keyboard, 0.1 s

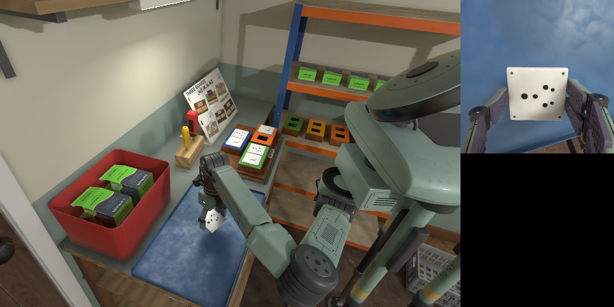R -20 712 569, -2 100 3, 66 -1 75, 74. Base. Camera 788, 4 60 80, 100 -6 0

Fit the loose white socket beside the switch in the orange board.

> d11 r5 w25 e3 x10
